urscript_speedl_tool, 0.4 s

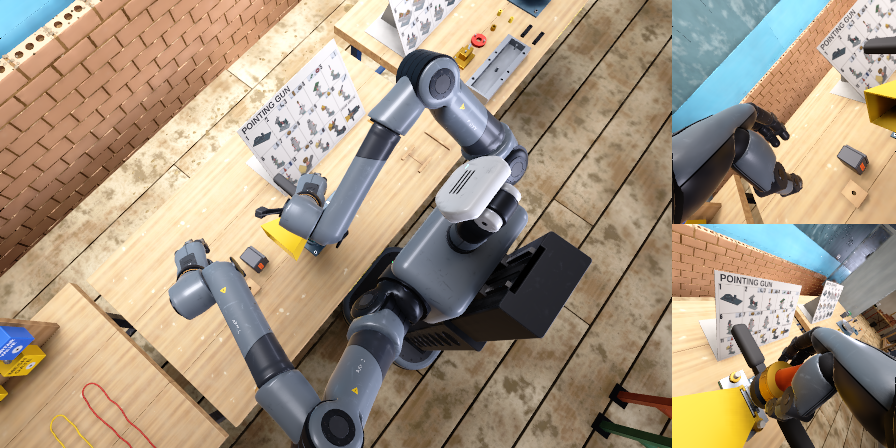R -68 977 362, 0 100 0, 20 0 98, 52, tips 16 11 124, 27 80 124, 6 81 125, -13 41 60. L -304 969 197, 1 100 0, 51 0 -86, 53, tips 16 -12 124, 27 -81 125, 6 -81 125, -13 -40 66. Base. Camera 1302, 0 96 29, 100 0 0

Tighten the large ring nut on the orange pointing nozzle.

speedl(in_tool([0.000, -0.001, -0.001, -0.02, -0.01, -1.52]), a=5) # right
rq_move(88) # right
set_thumb([0.001, -0.009, 0.000]) # right
set_index([0.000, 0.013, -0.001]) # right
set_middle([0.000, 0.012, -0.001]) # right
set_ring([0.000, -0.004, 0.010]) # right
speedl(in_tool([0.000, 0.000, 0.000, 0.00, 0.00, 0.00]), a=5) # left
rq_move(114) # left
set_thumb([0.000, 0.000, 0.000]) # left
set_index([0.000, 0.000, 0.000]) # left
set_middle([0.000, 0.000, 0.000]) # left
set_ring([0.000, 0.000, 0.000]) # left
set_base([0.000, 0.000, 0.000])
